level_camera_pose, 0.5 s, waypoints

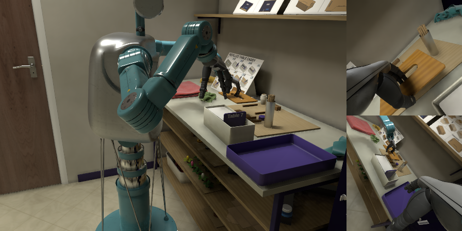R 136 252 915, 0 100 0, 76 1 65, 96, tips 15 -12 123, 21 106 124, 4 106 125. L 308 424 1452, 1 100 0, -96 1 -29, 43, tips 15 -16 124, 21 -74 125, 4 -74 126. Base. Camera 1375, 0 34 94, 100 0 0
R534563479500600500576501565096t500500500i500500500m500500500 L577606613501600500404501471043t500500500i500500500m500500500 B500500500

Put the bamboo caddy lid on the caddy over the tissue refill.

L552599572500600500404500472028t501479496i500512497m500508498
